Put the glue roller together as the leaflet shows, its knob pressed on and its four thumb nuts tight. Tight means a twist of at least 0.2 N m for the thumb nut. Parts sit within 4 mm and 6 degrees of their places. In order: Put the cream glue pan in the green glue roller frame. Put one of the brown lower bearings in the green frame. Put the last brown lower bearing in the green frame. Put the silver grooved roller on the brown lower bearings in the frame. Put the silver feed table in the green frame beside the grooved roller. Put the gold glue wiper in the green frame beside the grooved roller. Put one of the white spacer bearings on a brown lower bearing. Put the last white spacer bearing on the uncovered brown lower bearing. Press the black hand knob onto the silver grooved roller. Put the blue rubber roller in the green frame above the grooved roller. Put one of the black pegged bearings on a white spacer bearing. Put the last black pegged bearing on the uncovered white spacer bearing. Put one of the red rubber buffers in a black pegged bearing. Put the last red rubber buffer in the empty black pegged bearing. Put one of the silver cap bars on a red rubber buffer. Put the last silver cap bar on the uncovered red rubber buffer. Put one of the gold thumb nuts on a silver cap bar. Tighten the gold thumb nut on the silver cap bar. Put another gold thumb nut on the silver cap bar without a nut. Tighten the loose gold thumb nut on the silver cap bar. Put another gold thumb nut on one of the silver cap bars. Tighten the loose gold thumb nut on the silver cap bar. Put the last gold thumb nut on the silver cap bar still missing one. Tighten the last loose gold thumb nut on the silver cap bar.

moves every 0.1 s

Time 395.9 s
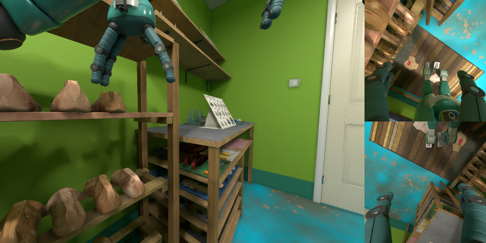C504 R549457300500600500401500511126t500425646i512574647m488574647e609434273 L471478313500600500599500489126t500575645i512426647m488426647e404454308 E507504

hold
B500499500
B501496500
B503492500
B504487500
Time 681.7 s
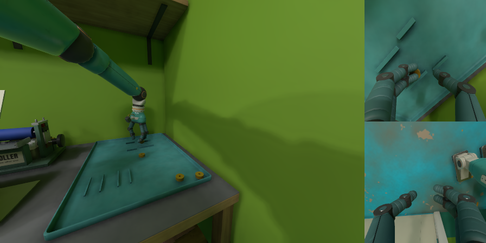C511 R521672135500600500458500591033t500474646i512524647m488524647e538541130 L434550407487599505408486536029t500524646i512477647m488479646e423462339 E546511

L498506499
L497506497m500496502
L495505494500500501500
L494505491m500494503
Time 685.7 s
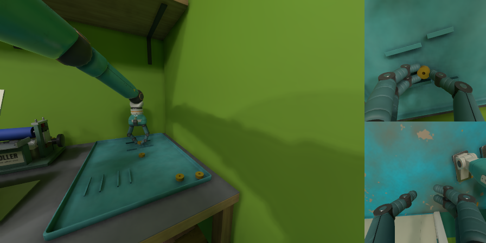C511 R521672134500600500458500591033t500474646i512524647m488524647e538541129 L437553404500600500401500485014t500515643i512483645m488485645e421464338 E546511

L498477499
L498470499500499500500
L492468496500498501500
L483467493500495500500
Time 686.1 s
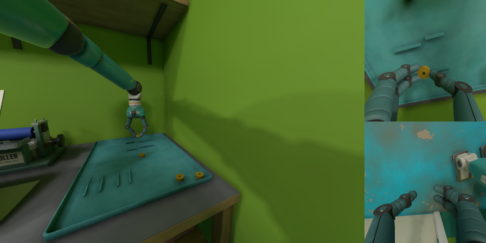C511 R521672134500600500458500591033t500474646i512524647m488524647e538541129 L435541403500600500402500483014t500515643i512483645m488485645e417456335 E546511

L471470489500490500500
L460474486499482500500
L452477483499478500500
L447478482500479500500
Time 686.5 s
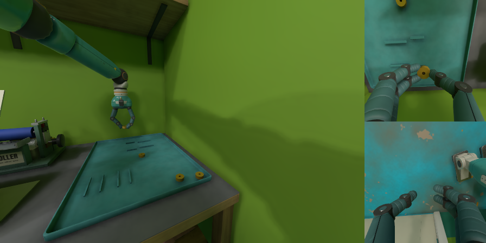C511 R521672134500600500458500591033t500474646i512524647m488524647e538541129 L419530397500600500408500460014t500515643i512483645m488485645e403450327 E546511

L445477481500480500500
L444476481500480500500
L445477483500480500500
L446478485499480500500e481499479
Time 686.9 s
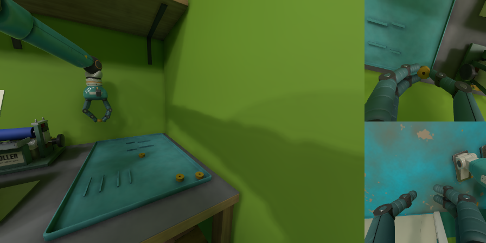C511 R521672135500600500458500591033t500474646i512524647m488524647e538541130 L398521390500600501422500437014t500515643i512483645m488485645e390447315 E546511

L448479484499479500500
L448479483500476500500
L448479482500477500500
L447482480500482500500
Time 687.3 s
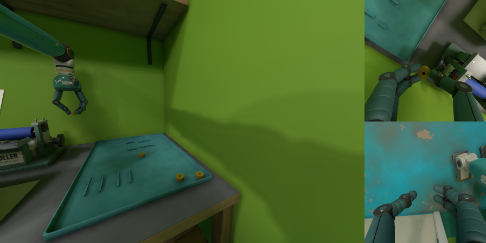C511 R521672135500600500458500591033t500474646i512524647m488524647e538541129 L372510381500600500451501413014t500515643i512483645m488485645e384446308 E546511

L449487481500485500500e492501490
L453494483500486500500e495504496
L464501488499488501500e500504500
L478506494500493501500t500478489m500518492
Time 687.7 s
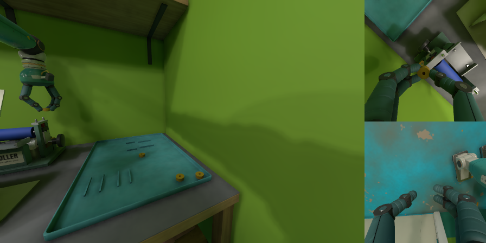C511 R521672135500600500458500591033t500474646i512524647m488524647e538541130 L352507374500600500470500404014t500515643i512483645m488485645e382447305 E546511

L490507499500497501500
hold
L500501500
hold
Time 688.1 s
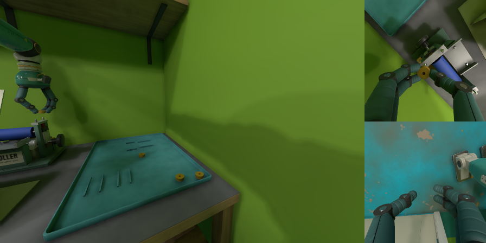C511 R521672134500600500458500591033t500474646i512524647m488524647e538541129 L350509373500600500473500404014t500515643i512483645m488485645e382447306 E546511

hold
L500504499502500498500
L501509498504500497500
L501510498504500497500
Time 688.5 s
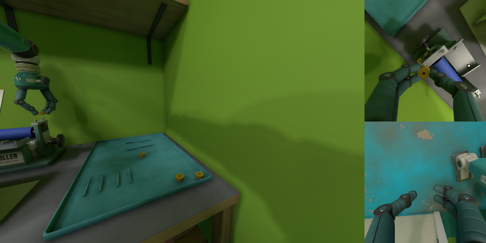C511 R521672134500600500458500591033t500474646i512524647m488524647e538541129 L350511373502600503473503404014t500515643i512483645m488485645e380448304 E546511

L501508499
L501505500
L501503501
L500502500
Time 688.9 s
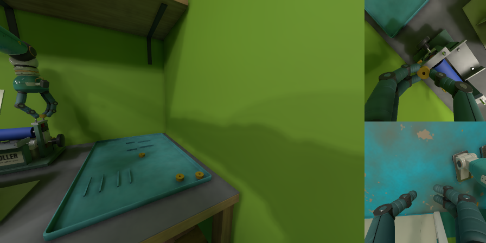C511 R521672134500600500458500591033t500474646i512524647m488524647e538541129 L350513373503600505473506404014t500515643i512483645m488485645e379448302 E546511

L500501498
hold
L499500498
Li500523490m500519492
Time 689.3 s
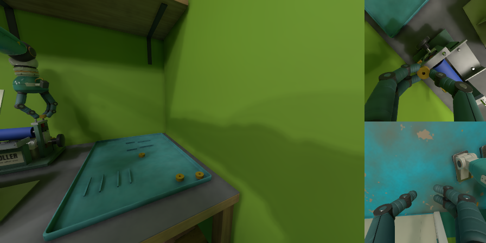C511 R521672134500600500458500591033t500474646i512524647m488524647e538541129 L350514373503600505473506404014t500515643i512483645m488485645e379448302 E546511

L499501499
L499501500
L500501501
hold
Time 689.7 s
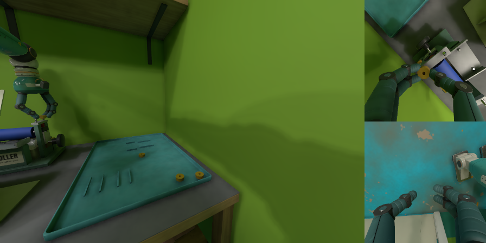C511 R521672134500600500458500591033t500474646i512524647m488524647e538541129 L350514373503600505473506404014t500515643i512483645m488486645e380448303 E546511

L501501500
hold
L499501499
hold
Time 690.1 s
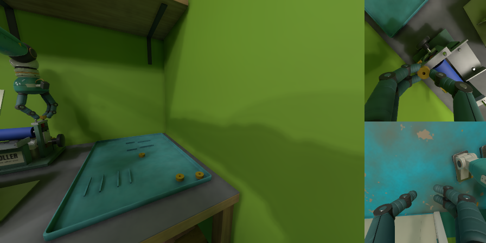C511 R521672134500600500458500591033t500474646i512524647m488524647e538541129 L350515373503600505473506404014t500515643i512483645m488486645e379448303 E546511

hold
L500500499
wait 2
L500501499
hold
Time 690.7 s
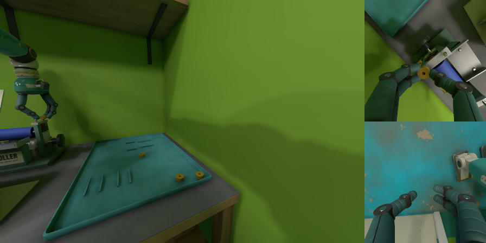C511 R521672134500600500458500591033t500474646i512524647m488524647e538541129 L350515373503600505473506404014t500515643i512483645m488485645e379448302 E546511

L500501499
L500502499500502500500
L500502499500515500500
L499502499500530500500
L499502500500544500500e503508507
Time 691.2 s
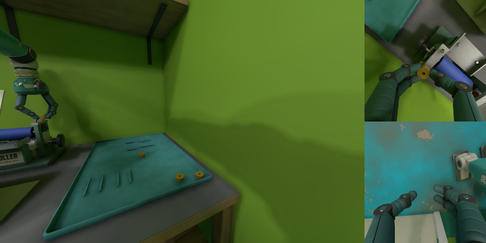C511 R521672134500600500458500591033t500474646i512524647m488524647e538541129 L350515373504600505459506409013t500515643i512483645m488485645e380449303 E546511

L499502500500554500500
L499501501499558500500
L499502501499559501500
L499502500500560501500e505506510
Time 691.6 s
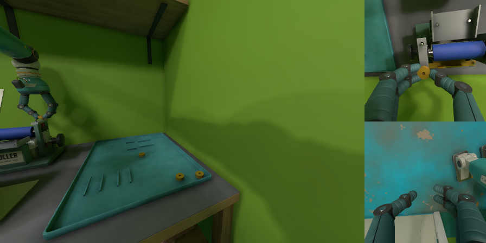C511 R521671134500600500458500591033t500474646i512524647m488524647e539540129 L350515374506600500403506475013t500515643i512483645m488485645e383451309 E546511

L500501500500560500500
L500502500500559500500
L500502500500559501500
L500501500500559501500
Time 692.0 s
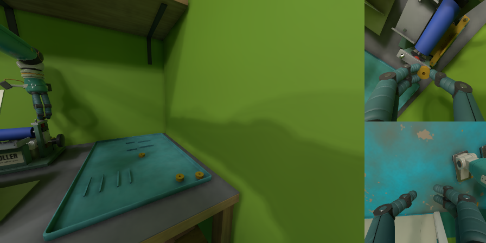C511 R521672134500600500458500591033t500474646i512524647m488524647e538541129 L350515374505600496413506550013t500515643i512484645m488486645e385453312 E546511

L500502500500559500500e499503499
L500502499500560500500
L500502499500559500500
L500502499500559501500
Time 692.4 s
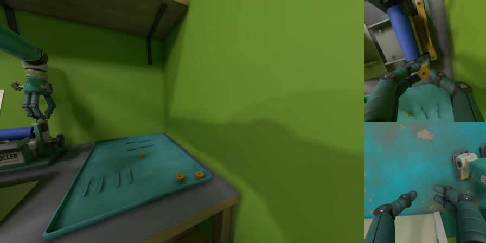C511 R521672135500600500458500591033t500474646i512524647m488524647e538541130 L351515375499600495494505600013t500515643i512484645m488486645e384453311 E546511

L500502499500559501500e490502488
L500502499500559500500
L499502498500559500500
L499501498500560500500t500478490m500519491
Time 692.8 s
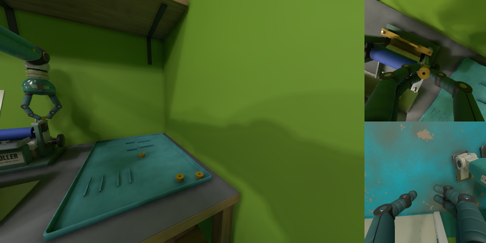C511 R521672135500600500458500591033t500474646i512524647m488524647e538541130 L351515374495600497573505568013t500515643i512484645m488486645e380453306 E546511

L499501498500560500500e491505487
L499501498500560500500
L499501498500558500500
L498502498500558500500e494505491
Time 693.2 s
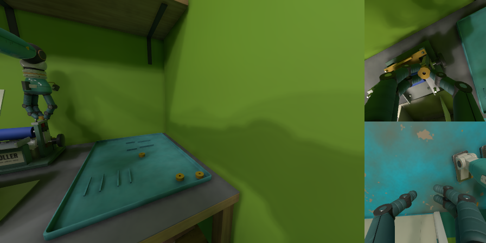C511 R521672135500600500458500591033t500474646i512524647m488524647e539541129 L351515373495600502599506487013t500516644i512484645m488486645e377454301 E546511

L498502498500558500500
L498502498500552500500
L498502498500542500500
L499502499500524500500
